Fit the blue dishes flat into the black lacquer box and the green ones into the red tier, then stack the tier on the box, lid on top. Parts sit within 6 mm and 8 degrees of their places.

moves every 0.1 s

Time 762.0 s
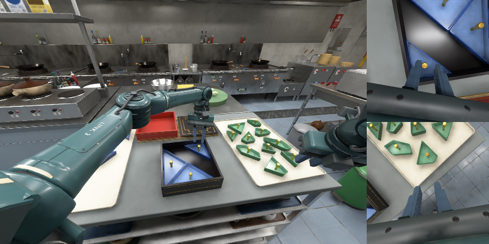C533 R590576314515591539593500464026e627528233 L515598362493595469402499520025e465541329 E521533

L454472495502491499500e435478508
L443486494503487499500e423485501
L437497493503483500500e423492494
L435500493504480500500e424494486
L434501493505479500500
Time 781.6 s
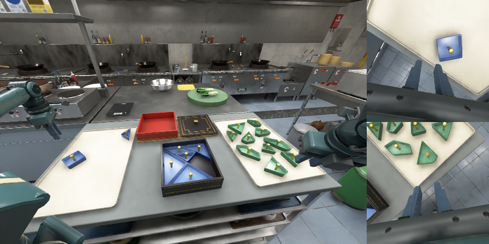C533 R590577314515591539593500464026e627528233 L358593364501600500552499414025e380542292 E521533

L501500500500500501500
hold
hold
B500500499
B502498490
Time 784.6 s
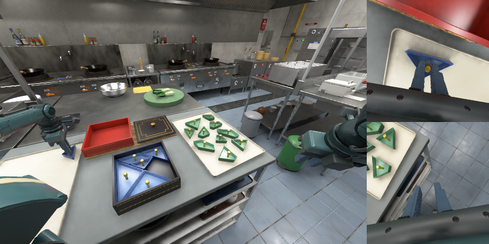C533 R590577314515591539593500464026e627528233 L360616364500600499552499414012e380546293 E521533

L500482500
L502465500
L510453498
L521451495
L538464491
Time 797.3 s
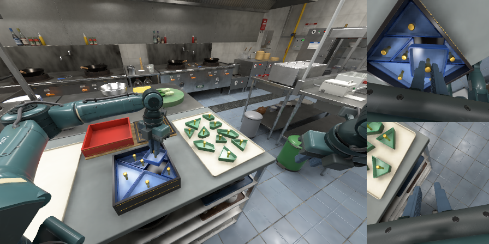C533 R590577314515591539593500464026e627528233 L471595340492599488585500448012e405545318 E521533

L500502499501501500500
L499505498
L499512498
L499518499
L499520500
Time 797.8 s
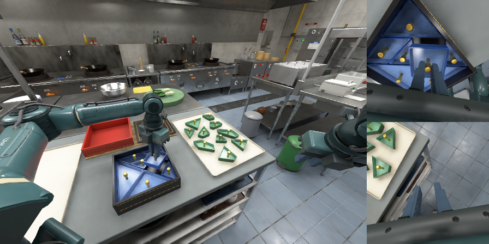C533 R590577314515591539593500464026e627528233 L470599340492599488585501447012e404547318 E521533

L500517501501500500500
L500514500
L500513500
L500513500
L500512501
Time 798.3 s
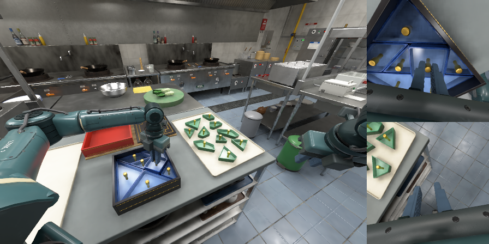C533 R590577314515591539593500464026e627528233 L470608340492599489585501447012e404550318 E521533

L500509500
L500506500
L500503500
hold
hold
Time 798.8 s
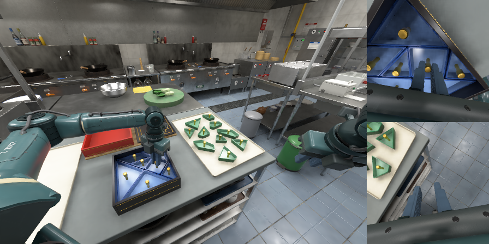C533 R590577314515591539593500464026e627528233 L470610340492599489585501447012e404551318 E521533

L500500500500500500514
L500500500500500500513
hold
hold
L500491500
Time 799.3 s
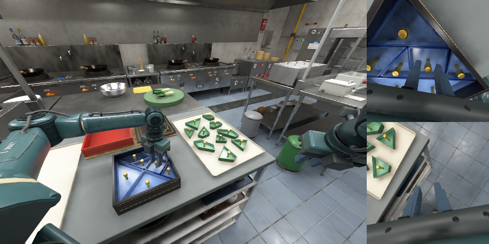C533 R590577314515591539593500464026e627528233 L470610340492599489585501447026e404551318 E521533

L500474500
L494462504500496500500
L482458510499489500500
L470467515499478500500
L464484517499467500500e479491484
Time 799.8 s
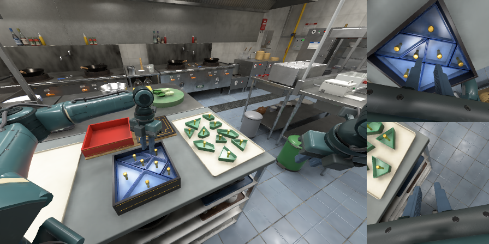C533 R590577314515591539593500464026e627528233 L462593345495599488595500467025e400545315 E521533

L464496518499460500500e478493482
L466500518499457500500e481496483
L468500517500457500500e483499483
L468501516500458500500
L467500516500458500500
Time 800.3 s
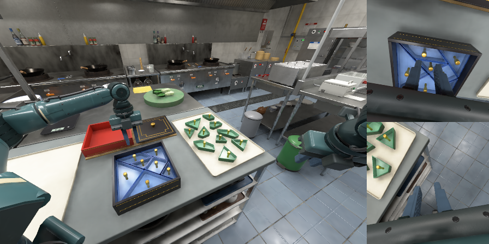C533 R590577314515591539593500464026e627528233 L444593354506599487590500543025e390544306 E521533

L466500517500459500500
L467500517500464500500
L471500515500472500500
L480500510500483500500
L491500505500493500500
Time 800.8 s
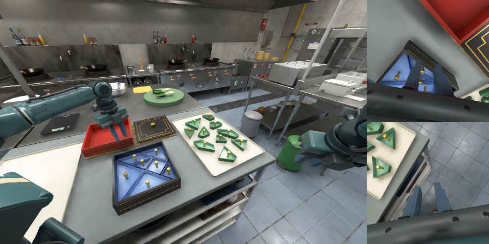C533 R590577314515591539593500464026e627528233 L430593361512599492558500581025e385544300 E521533

hold
hold
hold
B502498496
B510492485
B521483470
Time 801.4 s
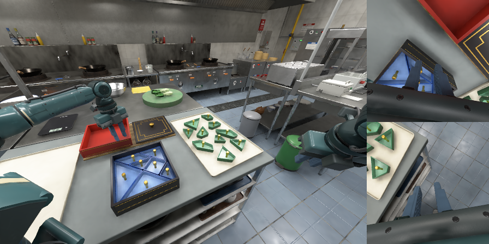C533 R590576314515591539593500464026e628528234 L430593361512599492558500582025e386544301 E521533

B530475456
L502500501500500501500 B536469447
B537467444
B535470448
L500500499 B529475456
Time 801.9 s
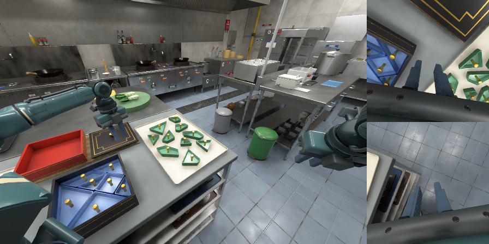C533 R590577314515591539593500464026e627528233 L430593361511599492558500582025e385544300 E521533

B520483469
B510492484
B508496489
B517493479
B532485461
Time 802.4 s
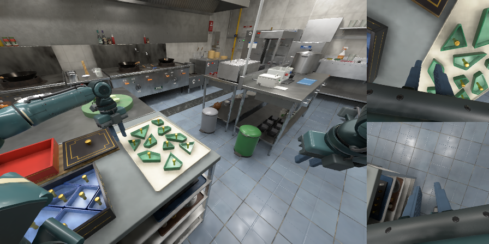C533 R590576314515591539593500464026e628528234 L430593361512599492558500582025e386544301 E521533

B545479446
B550476440
B549477441
B541481451
B529487465
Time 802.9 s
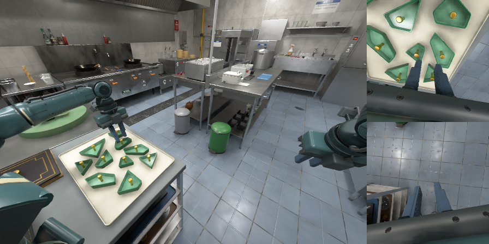C533 R590577314515591539593500464026e627528233 L430593361511599492558500582025e385544300 E521533

B513494484
hold
hold
hold
hold
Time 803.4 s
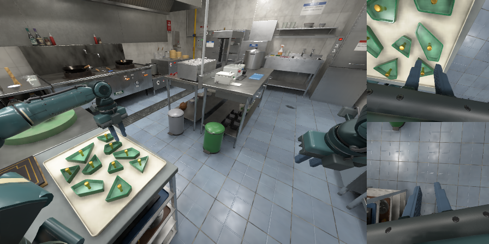C533 R590577314515591539593500464026e627528233 L430593361511599492558500582025e385544300 E521533

hold
hold
E501500
E516505
E544514
E576523
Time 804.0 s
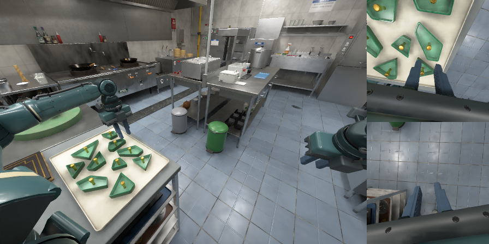C534 R592576311516591539592500461026e627528230 L434593363511599492560500580025e387543303 E523534

E596529
E596529
E574522
hold
hold
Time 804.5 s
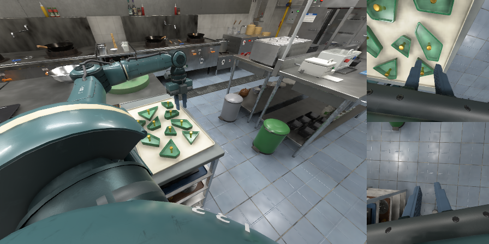C541 R619574263532591528566500424026e615525174 L500590379506599488589500545025e432541346 E549542

hold
hold
hold
hold
hold
L500514500
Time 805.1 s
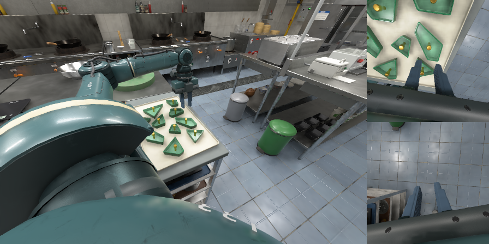C542 R620573261532591527564500423026e614525172 L503590379506599487590500544025e434540348 E550542

L499528501
L498538501
L499539501
L499535500
L499527500
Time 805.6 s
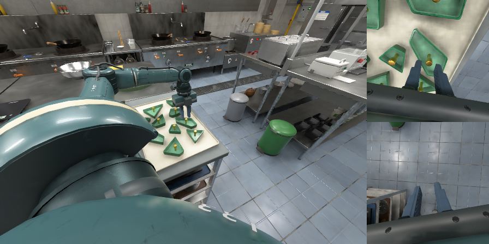C542 R620573261532591527564500423026e614525172 L503609379506599487590500543025e435544347 E550542

L500516500
L500507500500499500475
L500502500
hold
hold
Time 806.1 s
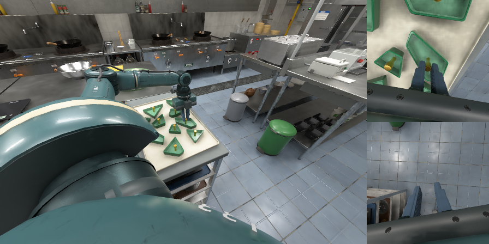C542 R620573261532591527564500423026e614525172 L503612379506599487590500544012e435545348 E550542

L500497500
L500482500
L498464500
L488452499
L473451497
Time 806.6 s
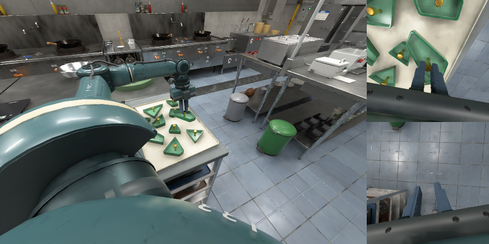C542 R620573261532591527564500423026e614525172 L501599379506599487590500544012e432542346 E550542

L455466495500501500500
L442484494
L436496493
L435499493e459494465
L434500492500501500500e463495463
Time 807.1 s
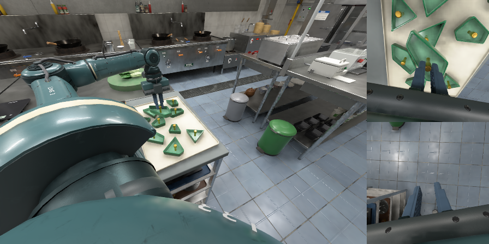C542 R620573260532591527564500423026e614524172 L468589376507599487590500543012e412537332 E550542

L434500492e467494461
L434500493500501501500e473494464
L434500493500501501500e478496466
L435500493500501501500e481497467
L434500493500501501500
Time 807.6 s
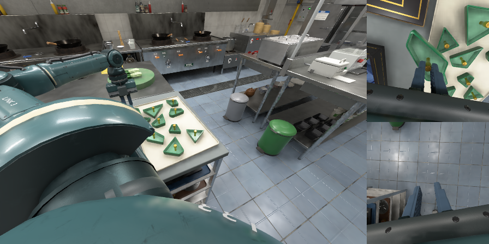C542 R620573260532591527564500423026e614525172 L437590372506599487591500542012e397535312 E550542

L433499493
L434500493500501501500
L435500493
L435500493501501501500e494502483
L433499493501501501500
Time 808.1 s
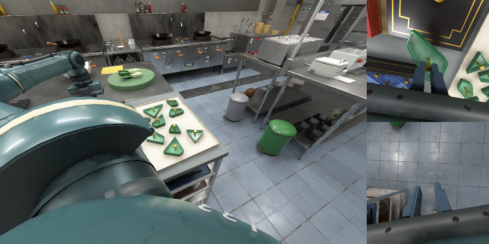C542 R620574261532591527564500423026e614525172 L402590368506599487591500540012e392534300 E550542

L434500493500502501500
L434500493
L435500493
L438499493
L442500494500501502500
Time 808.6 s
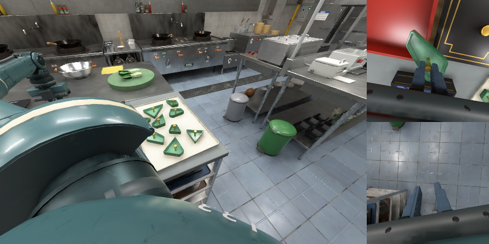C542 R620574261532591527564500423026e614525172 L368590365507599487592499539012e393534302 E550542

L454505496
L469512498
L483512499
hold
hold
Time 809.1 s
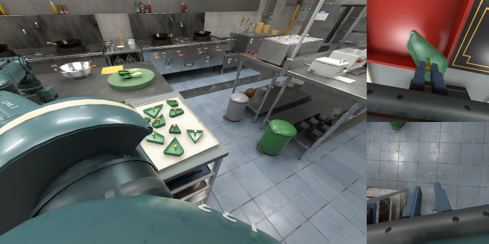C542 R620574260532591527564500423026e614525172 L353594363505599487592500538012e396537310 E550542

hold
L498502505500501500500
L497505507499502500500
L499513506
L500520502
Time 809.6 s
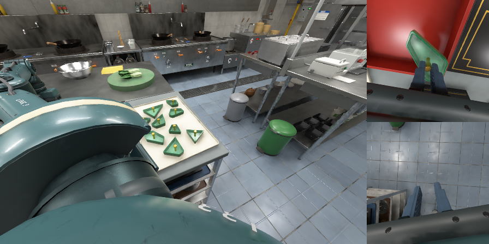C542 R620574260532591527564500423026e614525172 L353598365505599486593500536012e399539315 E550542

L500524500
L500523500
L503519499
L504515498
L503511498
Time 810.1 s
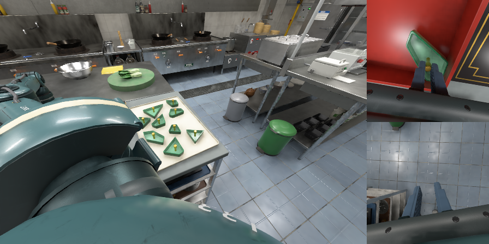C542 R620574261532591527564500423026e614525172 L354608365505599486593501537012e398544314 E550542

L501506500
L501503500500500499500
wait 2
L501501500
hold
L501500500
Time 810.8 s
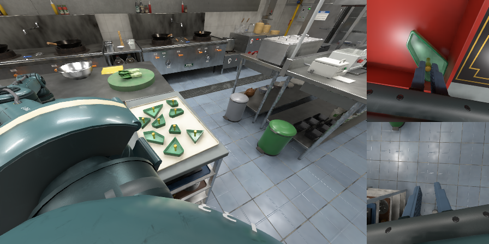C542 R620574261532591527564500423026e614525172 L354609365505599487593500536012e398545314 E550542

L501500500500500500514
L501500500500500500513
hold
hold
L500497500
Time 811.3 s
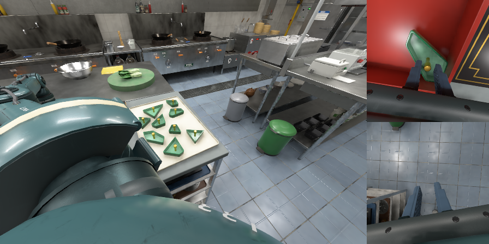C542 R620574261532591527564500423026e614525172 L354609365505599487593500536025e398545314 E550542

L500481500
L502465500
L512462498500504500500
L523467496501507500500
L531474494502511500500
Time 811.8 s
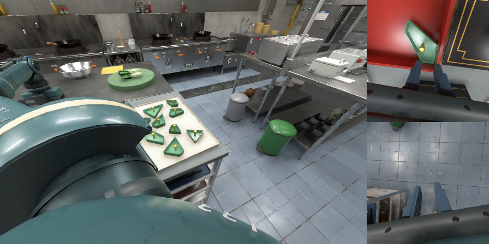C542 R620574261532591527564500423026e614525172 L360593364504599487595500530025e394537306 E550542

L539485492502517500500
L547495490502523500500e491492463
L554500489503530499500
L561500488504536498500
L564500488505541498500
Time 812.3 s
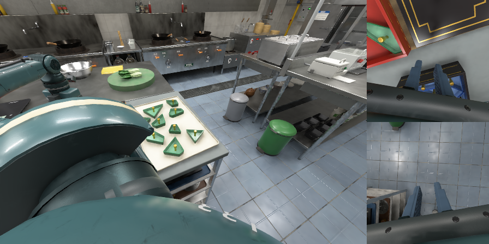C542 R620573261532591527564500423026e614525172 L387590358498600493598500479025e389533288 E550542

L564501488505544497500
L563501488505546496500
L560500488504545496500e499508491
L559500488504546495500e499512495
L558500489503546494500
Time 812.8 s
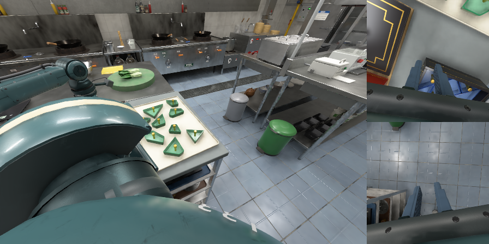C542 R620574261532591527564500423026e614525172 L418590352502600502551500414025e389537280 E550542

L557501489502546494500
L558501488501545494500e501508515
L559500488501545493500e502509521
L559499488500545493500e505507531
L560500487499544494500e507503538
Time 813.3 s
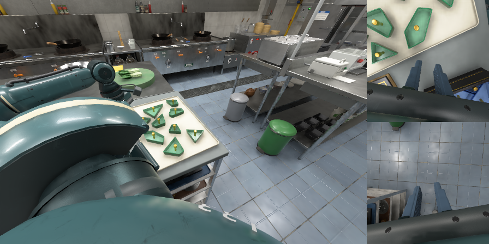C542 R620573261532591527564500423026e614524172 L448590346513599496471500404025e390539290 E550542

L562500486497544494500e512504548
L563500486497542495500e520502557
L564500486497539496500e528500563
L562505487497534496500
L557511488497528497500
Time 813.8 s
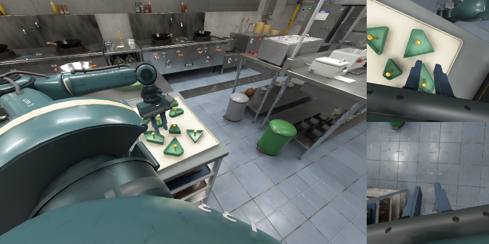C542 R620574260532591527564500423026e614525172 L481591339512597481416500446025e401540319 E550542

L544520490497519498500
L525526495
L508522498500501499500
L501511500
hold
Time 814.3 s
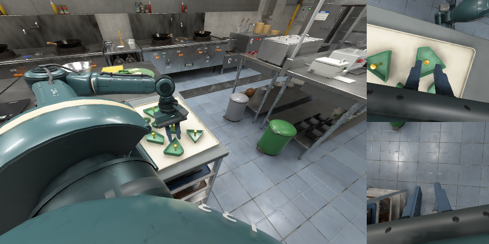C542 R620573261532591527564500423026e614525172 L490600336510597478410500457025e411539331 E550542

hold
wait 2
L500512500
L500524499
L500528498
L500522499
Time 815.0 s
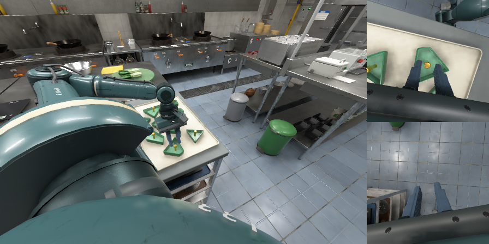C542 R620573261532591527564500423026e614525172 L490607336511597478410500456025e412539332 E550542

L500514500
L500507500500499500475
L500503500
hold
hold
